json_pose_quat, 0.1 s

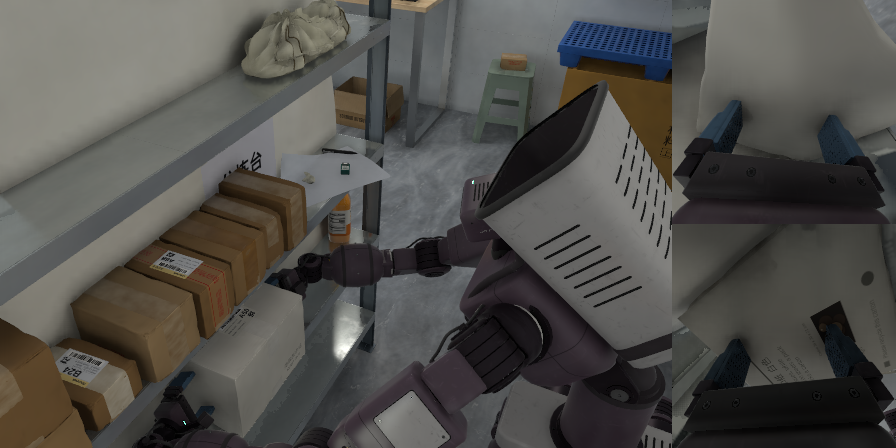R 864 27 670, 14 99 -6, -37 -1 -93, 93. L 856 357 669, 15 -99 -5, -38 -1 -93, 94. Camera 171 996 1750, 38 -73 -57, -89 -46 0
{"right": {"position": [0.864, 0.027, 0.670], "rotation": [0.680, -0.705, 0.186, 0.078], "gripper": 0.093}, "left": {"position": [0.856, 0.357, 0.669], "rotation": [0.081, 0.190, -0.700, 0.683], "gripper": 0.094}}

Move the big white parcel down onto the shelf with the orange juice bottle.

{"right": {"position": [0.863, 0.022, 0.670], "rotation": [0.682, -0.703, 0.189, 0.073], "gripper": 0.094}, "left": {"position": [0.859, 0.361, 0.669], "rotation": [0.076, 0.194, -0.702, 0.681]}}
